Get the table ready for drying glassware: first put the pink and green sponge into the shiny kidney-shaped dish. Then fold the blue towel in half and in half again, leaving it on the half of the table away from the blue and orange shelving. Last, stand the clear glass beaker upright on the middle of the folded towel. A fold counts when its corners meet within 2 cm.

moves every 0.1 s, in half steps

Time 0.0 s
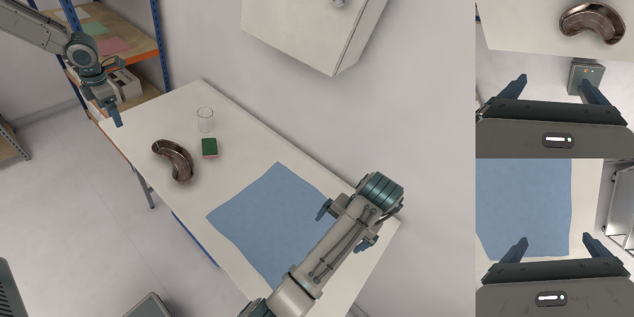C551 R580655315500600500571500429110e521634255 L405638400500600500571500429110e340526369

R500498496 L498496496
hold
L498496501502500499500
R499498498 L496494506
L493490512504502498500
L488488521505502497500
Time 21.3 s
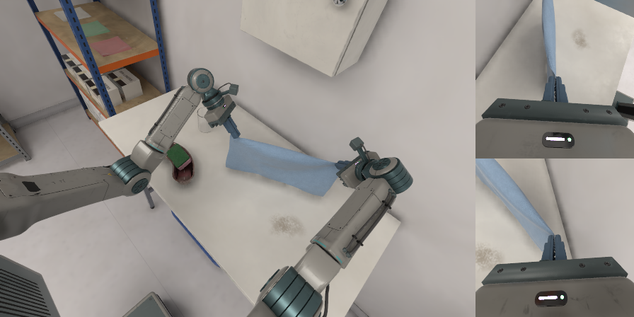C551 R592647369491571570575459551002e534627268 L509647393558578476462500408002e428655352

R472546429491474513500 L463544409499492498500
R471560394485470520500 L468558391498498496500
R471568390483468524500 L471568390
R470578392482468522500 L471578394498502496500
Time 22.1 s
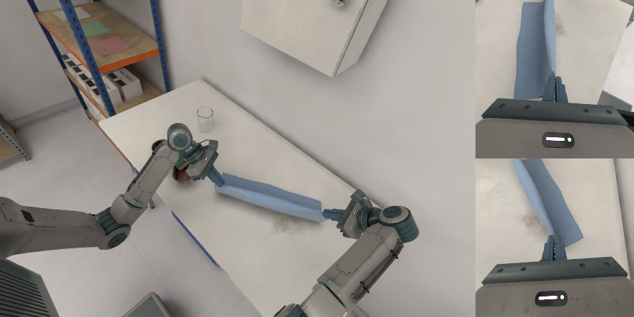C551 R582673336454576546559487580002e537641254 L499673358561576477464500407002e414684322

R473580407486478513500 L474580408499502498500
R473576411488480512500 L474576415499500498500
R475570416489482510500 L474572419
R475564425491486509500 L477564425499500498500
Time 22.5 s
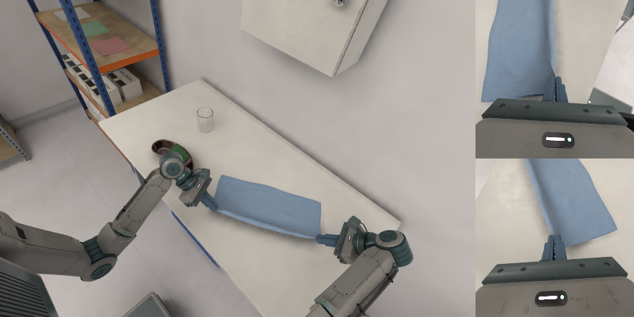C551 R578687321444575535550496587002e537650247 L495687343562575476464500407002e408692303

R478554431493488508500 L479556433
R480542441495492504500 L481542442
R484530452 L484530452
R490516469498498501500 L490516469
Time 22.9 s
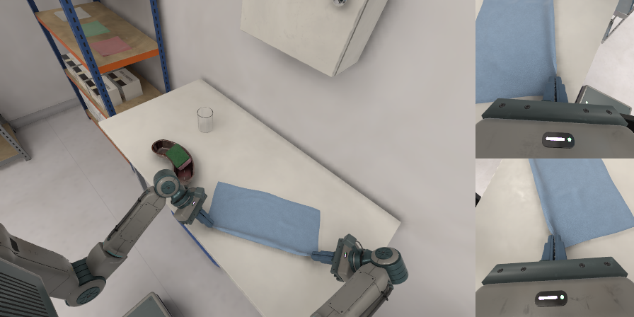C551 R575694311441574531546500589002e535657241 L492694333562575476464500407002e404695288

R492504484498498501500
R496498495
hold
hold
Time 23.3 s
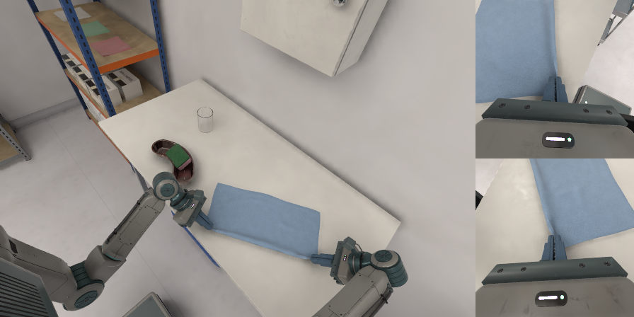C551 R575695310440574530546501589002e535658239 L492695333562575476463500407002e404695285

hold
R497496499500500500518 L497498499499500498518
hold
L497498499
hold
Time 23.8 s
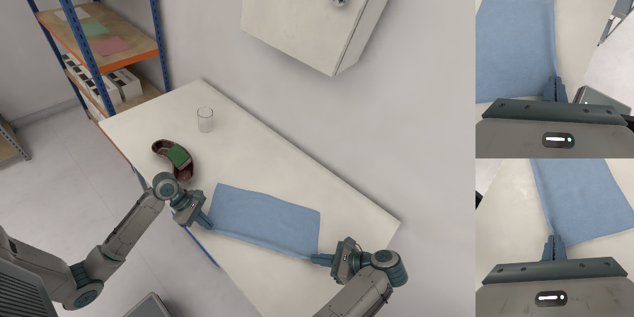C551 R575695310440574530546501589002e535658239 L492695332563574476463500407010e403695286

hold
hold
R499488498 L496488500
R505460496 L492458502
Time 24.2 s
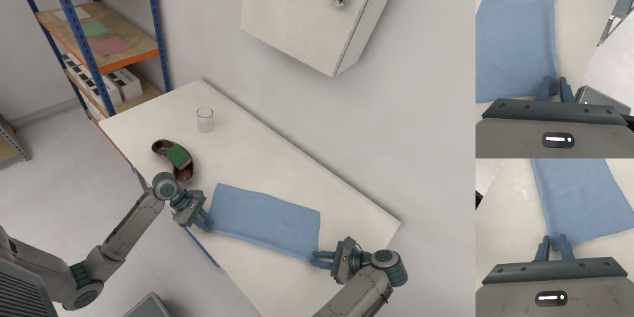C551 R575694310440574530546501589020e535658240 L492695332562574476463500407020e403695286

R503432496502504499500 L493432508501504502500
R487426502502516499500 L509426514502516504500
R468440511503530501500 L527440518502528504500
R453466518505538502500 L545466520500538500500
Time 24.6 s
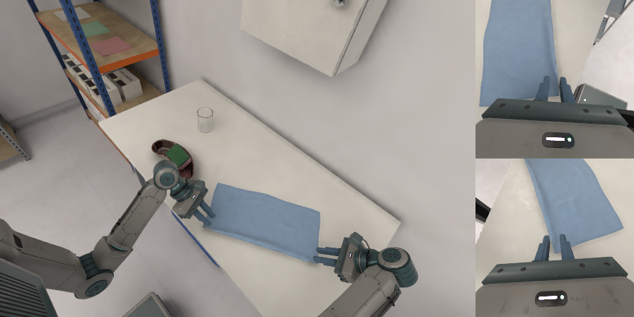C551 R574684310443574536553500585020e534660237 L493684334559575471456500410020e410693294

R447484523508542503505 L558486523500542496507
R441498526508544503500 L568496525503544492500
R437500526506544504510 L574500529508544494514
R429500528504544505500 L577502532516540497500
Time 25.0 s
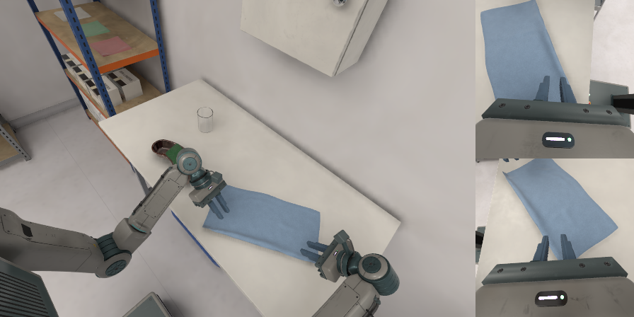C551 R565682314454572552573497568030e525672230 L504683339552574458434503425020e421687306

R423502528504544505504 L578504533523536502520
R416504529503544505500 L574506533529534504500
R416504529503544505500 L567504532531534505500
R420504527503544505500 L559504529529536506500
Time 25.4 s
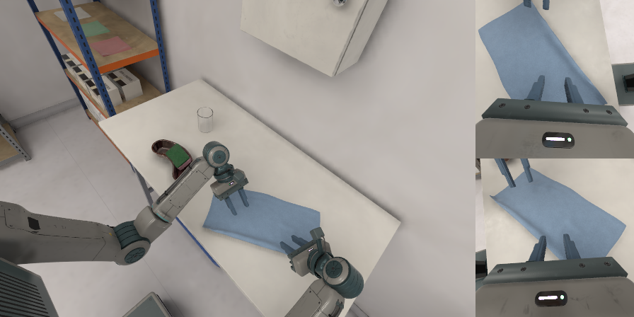C551 R551683320468570564589499546034e510683227 L518684345541581459419511442040e435677311

R424502528504544503500 L553504528528536507500
R428502526505544502500 L548504526524538508500
R430502525505542502500 L544502523522538509500
R433502523504538503500 L542502522521538512500
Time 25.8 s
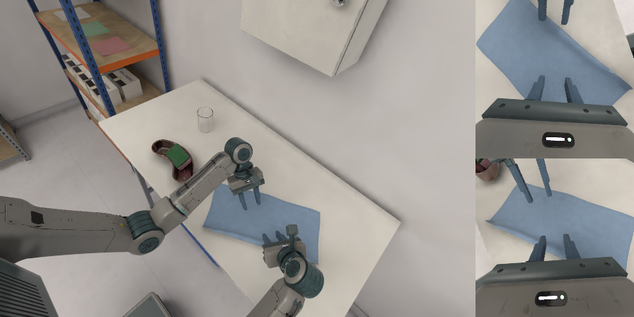C551 R539684324485568572598499521034e490690229 L527685350527589463408514465040e446667316

R444502518503530501500 L539502521519538513500
R465500510501518502500 L536502520519538513500
R484500503500508500500 L535500523519538513500
L536500520522538514500
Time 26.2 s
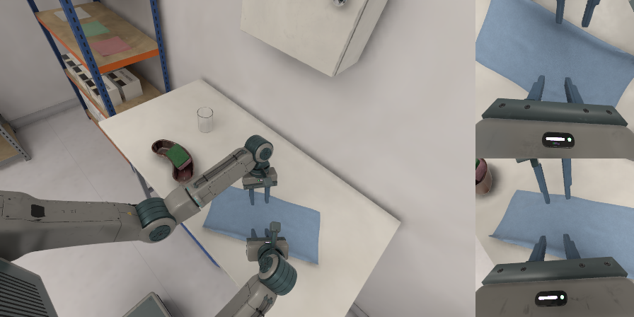C551 R531685327495567574600500507034e476692232 L534686354512594469401509489040e455655320

L536500520522538514500
L534500519521536512500
L525498519520530508500
L514498511
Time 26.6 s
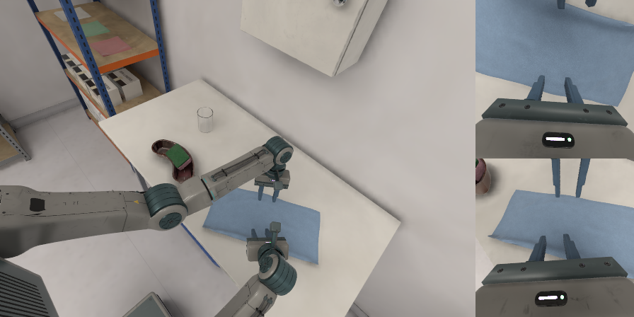C551 R532685327495567574600500507034e475692232 L540687358499598480401501511040e463641323

hold
hold
hold
R504516494 L502518499500500500500
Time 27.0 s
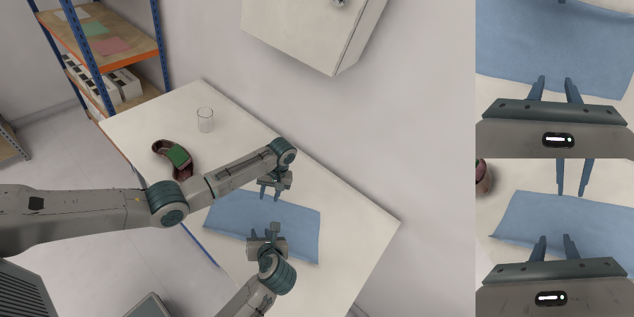C551 R532685327495567574600500507034e475692232 L541687358498598483401500514040e464640323

R508536489 L505536497
R509548487 L506546499
R508546489 L505542497
R503538492 L502536499
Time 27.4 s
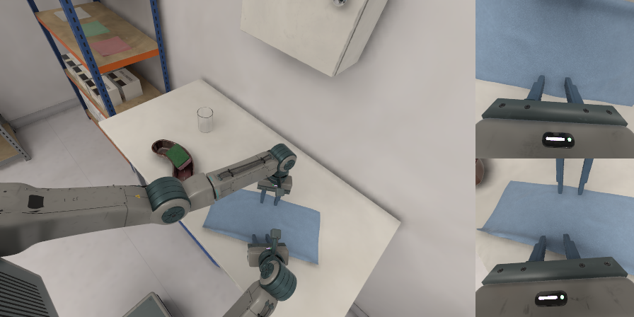C551 R533693325495567574600500507034e476693228 L543695358497598483401500514040e464637324

R500532496 L497530499
R496520497 L496518500
R498510501500500500466 L496506497500500500460
R500502504 L496504495500500500500
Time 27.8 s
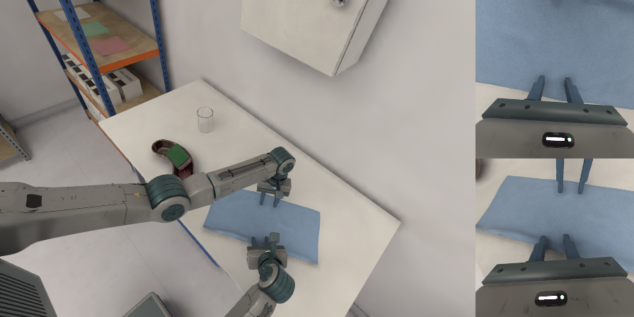C551 R533696325495567574600500507033e475693226 L543698358498598483401500514040e465636325

R503502510 L496504495
L496504495
hold
hold
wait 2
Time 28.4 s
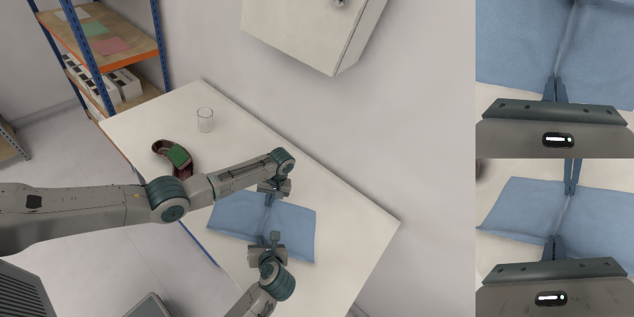C551 R534696326495567574600500507002e476693227 L543698358498599483401500514003e465636324

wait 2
R498500501 L496502497
R498492501 L496492497
R498478501 L496478497
R498452501 L496454497
R498434501 L496436497
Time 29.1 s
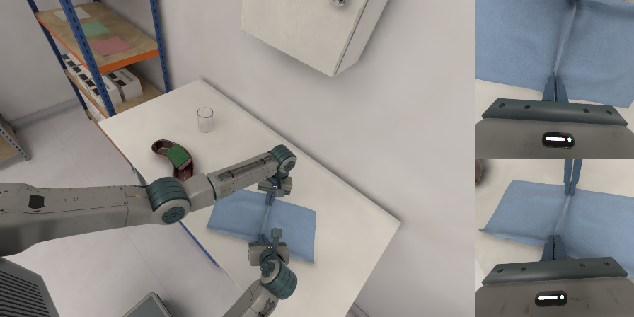C551 R534692326495567574600500507002e476693228 L543694358497598483401500514003e464637324

R497446499 L494446496
R497470499
hold
hold
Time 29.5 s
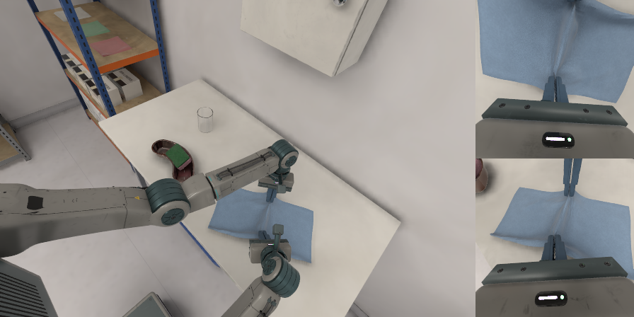C551 R534687326495567574600500507002e478692230 L543689357497598483401500514003e465638323

hold
L497496499
hold
R499490498 L497488499
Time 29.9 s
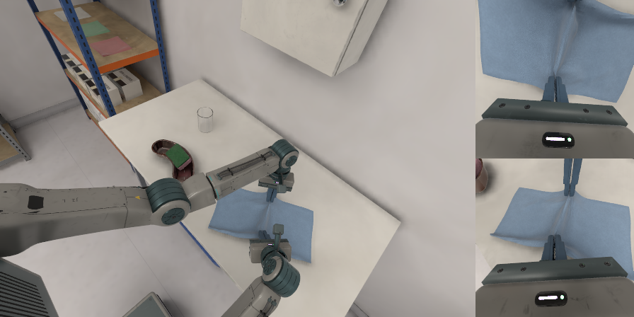C551 R534687326495567574600500507002e478692230 L543688358497598483401500514003e465637323

R504460498500498500500 L501458497499498498500
R510424497500496500500 L505424496496496497500
R520392499500492500500 L510392497496492495500
R528376502500490500500 L512378501495486494500
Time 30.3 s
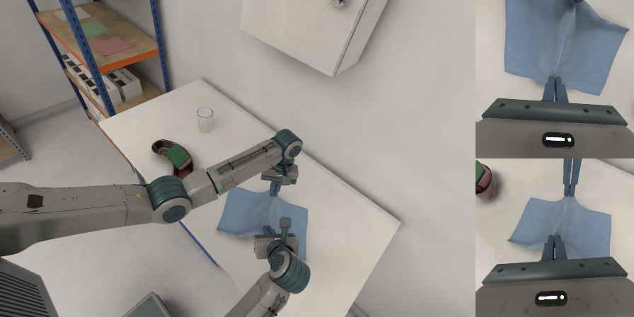C551 R536674326492567574600500510002e484690234 L544675357500598481401502511003e466635324

R540374510500484500500 L520374510496478491500
R552380520500478500500 L527382518495472489500
R566400530498470501500 L534398530496466487500
R576418537497468499500 L539418539498460483500
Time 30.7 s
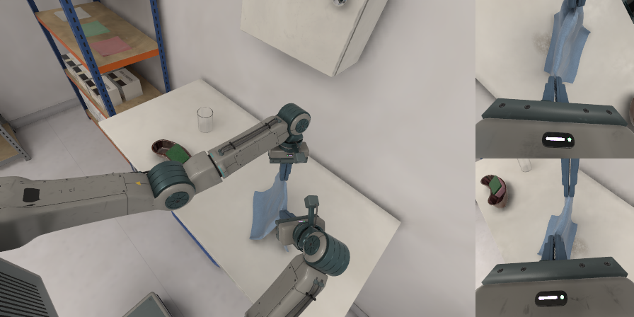C551 R546655330482568571597501524002e505679242 L550656361510597479401509494003e468625328

R580436541499466498500 L541438544500458482500
R581450543499466498500 L541450544502456481500
R580462546499466498500 L541462543502456481500
R580470546499466498500 L542472542502456481500
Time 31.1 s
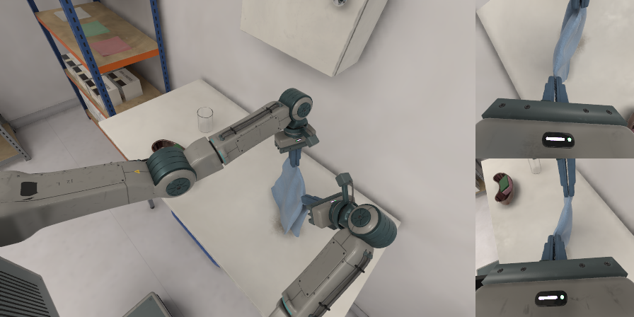C551 R561647338468568565590501544002e523663249 L558648369525596485407519468003e468617332

R581480548499466498500 L542480542504456480500
R576488548499466498500 L537486540504458480500
R562496541499466498500 L523494533505458482500
R534506528499470498500 L498506523502464486500
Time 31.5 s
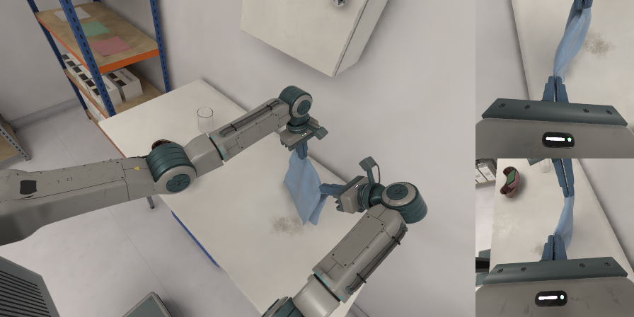C551 R574645346454569557578501562002e534642258 L564647376538593495421529446003e467616333

R479524501499480498500 L456524497497478490500
R426544476 L415542472492494497500
R393562458 L392558456487504502500
R387568455 L386566453486508502500
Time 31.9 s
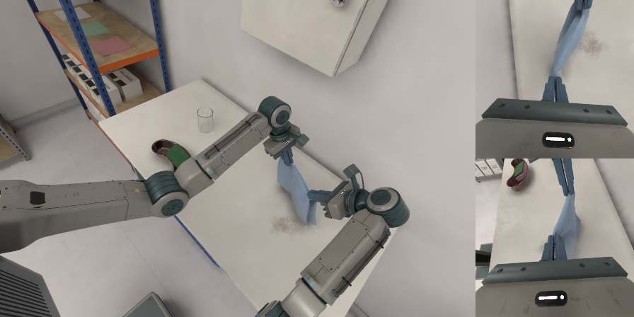C551 R563653342452569554575500566002e530649257 L551654372540591493424529441003e462637329

R391576457 L391576453487510504500
R396584459 L397586456487510504500
R399590462 L400590459489510505500
R403590460 L403592460489508505500
